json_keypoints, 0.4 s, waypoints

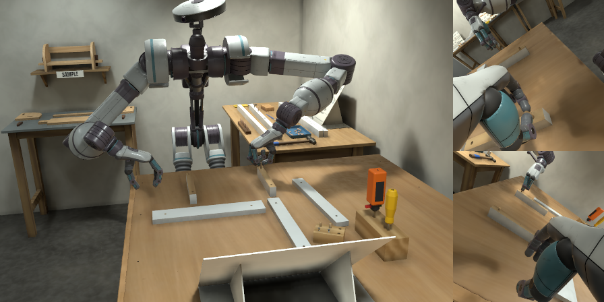R 590 -269 874, 0 14 -99, 1 99 14, 50, tips 22 22 153, 30 93 155, 6 93 154. L 457 216 849, 3 -1 -100, -12 99 -1, 0, tips 24 -46 133, 28 -69 135, 9 -56 78. Base. Camera 2153 -198 1496, -94 15 -31, 16 99 -3
{"right": {"points": [590.3, -285.7, 992.8, 590.0, -303.4, 869.0, 590.5, -233.8, 879.0], "thumb": [21.8, 22.4, 152.8], "index": [29.7, 93.2, 154.5], "middle": [5.8, 93.0, 154.2]}, "left": {"points": [453.6, 216.7, 968.9, 455.5, 225.5, 848.9, 457.9, 205.7, 849.1], "thumb": [24.5, -45.8, 132.9], "index": [27.9, -68.7, 134.9], "middle": [8.8, -56.0, 78.1]}, "base": [0.0, 0.0, 0.000]}

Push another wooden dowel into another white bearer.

{"right": {"points": [590.3, -285.5, 993.0, 590.1, -303.0, 869.2, 590.5, -233.7, 879.2], "thumb": [21.9, 22.4, 152.8], "index": [29.6, 92.5, 154.5], "middle": [5.8, 92.8, 154.4]}, "left": {"points": [452.8, 216.6, 961.1, 454.4, 225.6, 841.1, 456.8, 205.7, 841.3], "thumb": [25.7, -50.4, 131.2], "index": [28.2, -64.9, 133.0], "middle": [8.8, -56.0, 78.0]}, "base": [-0.1, -0.2, 0.000]}
